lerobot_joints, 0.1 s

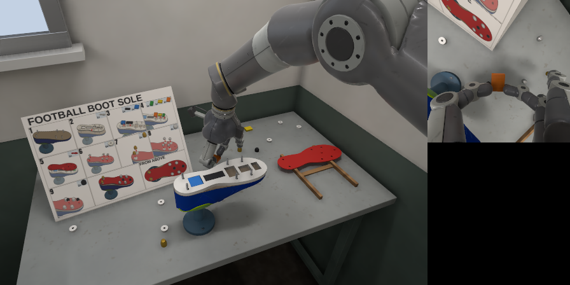R joints -36 60 -12 66 2 53 38, 707 372 102, 14 10 -98, 85 -53 7, 19, tips 0 -24 158, 30 106 171, 0 18 160, -30 100 175. Torso joints 805. Base. Camera 27 379 656, 81 0 -59, -1 -100 -2
{"j1.pos": -36.1, "j2.pos": 60.5, "j3.pos": -12.1, "j4.pos": 65.7, "j5.pos": 2.2, "j6.pos": 52.8, "j7.pos": 38.0, "grip.pos": 12, "thumb_x.pos": 0.0, "thumb_y.pos": -23.8, "thumb_z.pos": 158.0, "index_x.pos": 30.3, "index_y.pos": 106.1, "index_z.pos": 171.5, "middle_x.pos": 0.0, "middle_y.pos": 18.4, "middle_z.pos": 160.2, "ring_x.pos": -30.3, "ring_y.pos": 100.0, "ring_z.pos": 174.7, "t1.pos": 805.0, "forward.pos": 0.0, "left.pos": 0.0, "turn_left.pos": 0.0}

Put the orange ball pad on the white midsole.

{"j1.pos": -40.9, "j2.pos": 53.1, "j3.pos": -16.6, "j4.pos": 73.3, "j5.pos": 2.6, "j6.pos": 53.0, "j7.pos": 47.8, "grip.pos": 3, "thumb_x.pos": 0.0, "thumb_y.pos": -20.9, "thumb_z.pos": 156.7, "index_x.pos": 30.3, "index_y.pos": 106.0, "index_z.pos": 171.5, "middle_x.pos": 0.0, "middle_y.pos": 12.9, "middle_z.pos": 157.5, "ring_x.pos": -30.3, "ring_y.pos": 99.8, "ring_z.pos": 174.8, "t1.pos": 805.0, "forward.pos": 0.0, "left.pos": 0.0, "turn_left.pos": 0.0}
